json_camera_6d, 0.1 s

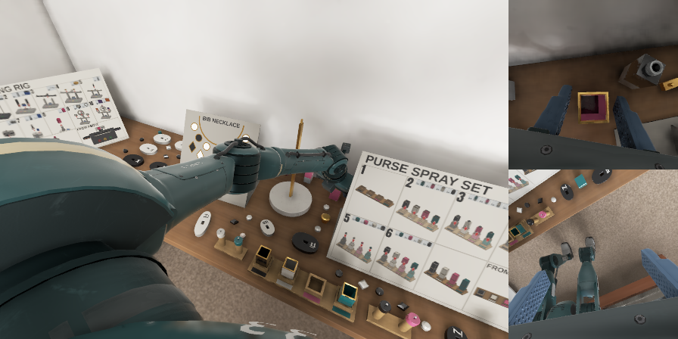R 410 152 150, 0 74 67, 74 45 -50, 110. L 276 63 805, 36 42 83, 68 50 -54, 51. Base. Head 42 42. Camera 626, 0 -74 -67
{"right": {"position": [0.410, 0.152, 0.150], "rotation": [0.669, -0.497, 0.553, 0.743, 0.448, -0.497], "gripper": 0.110}, "left": {"position": [0.276, 0.063, 0.805], "rotation": [0.642, -0.758, 0.110, 0.678, 0.495, -0.544], "gripper": 0.051}, "base": [0.000, 0.000, 0.000], "head": [0.733, 0.733]}

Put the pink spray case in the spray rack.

{"right": {"position": [0.410, 0.152, 0.150], "rotation": [0.669, -0.497, 0.553, 0.743, 0.448, -0.497], "gripper": 0.110}, "left": {"position": [0.276, 0.064, 0.806], "rotation": [0.642, -0.759, 0.109, 0.678, 0.495, -0.544], "gripper": 0.051}, "base": [0.000, 0.000, 0.000], "head": [0.732, 0.733]}
